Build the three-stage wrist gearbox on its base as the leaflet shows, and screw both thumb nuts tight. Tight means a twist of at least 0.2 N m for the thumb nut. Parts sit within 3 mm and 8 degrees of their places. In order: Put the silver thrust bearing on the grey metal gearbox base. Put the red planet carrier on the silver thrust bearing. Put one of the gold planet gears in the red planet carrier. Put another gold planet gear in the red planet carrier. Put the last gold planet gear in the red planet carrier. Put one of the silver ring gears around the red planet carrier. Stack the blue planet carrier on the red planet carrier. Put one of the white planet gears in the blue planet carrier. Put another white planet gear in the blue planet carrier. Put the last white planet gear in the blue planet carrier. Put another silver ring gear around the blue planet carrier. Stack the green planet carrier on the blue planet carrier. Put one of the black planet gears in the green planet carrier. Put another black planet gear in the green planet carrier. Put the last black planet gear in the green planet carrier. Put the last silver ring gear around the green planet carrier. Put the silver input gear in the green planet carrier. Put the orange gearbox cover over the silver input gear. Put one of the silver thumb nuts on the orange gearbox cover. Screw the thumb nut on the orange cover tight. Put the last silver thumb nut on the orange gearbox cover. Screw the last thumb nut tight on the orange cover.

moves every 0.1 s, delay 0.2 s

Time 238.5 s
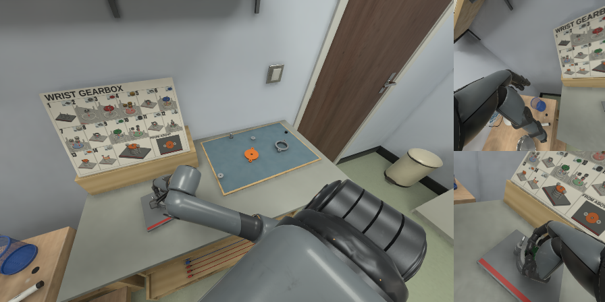C544 R440633320479597487433496575003t518531608i525557609m506545563r486542556e548622285 L390540277500600500589500454096t517513622i529394623m506393625r482393621e386523187 E462545

R498500501500509500500
hold
hold
hold
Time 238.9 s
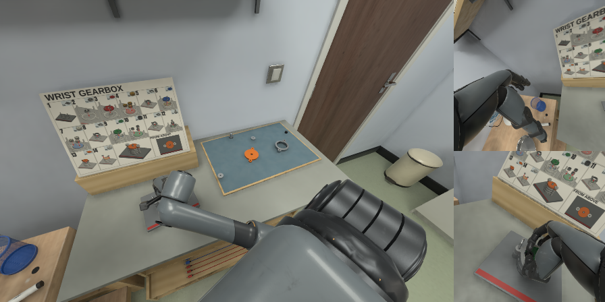C544 R439633320477597490445496584003t518531608i525557609m506545563r486542556e544623281 L390540278500600500589500454096t517513622i529394623m506393625r482393621e386523187 E462545

Rt500503499i500497499
Rt499500500i500499500
Rt500499500i500501500
Rt500498500i500502500
Rt500497500i500503500
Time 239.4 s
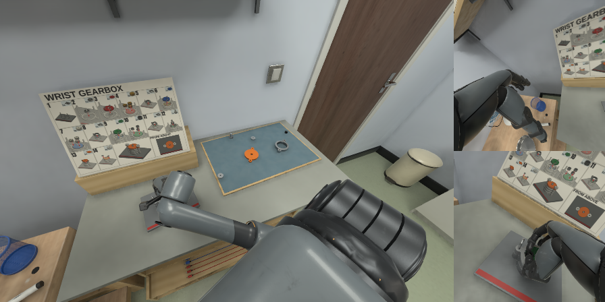C544 R439633320477597490445496583003t517531608i525557610m506545563r486542556e544623281 L390540277500600500589500454096t517513622i529394623m506393625r482393621e386523187 E462545

Rt500496500i500504500
Ri500507500m500499504r500499504
Rt500499500m500500506r500498506
Rt500501500m500501507r500498508
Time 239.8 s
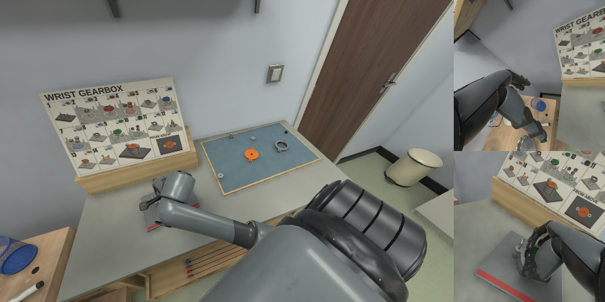C544 R439633320477597490445496583007t517528608i525559610m506545563r486542556e544623281 L390540277500600500589500454096t517513622i529394623m506393625r482393621e386523187 E462545

Rm500500506
R500494500i500500499m500500505r500500504
R500483500m500499504r500500503e495498509
R501476501500501499500e493497515
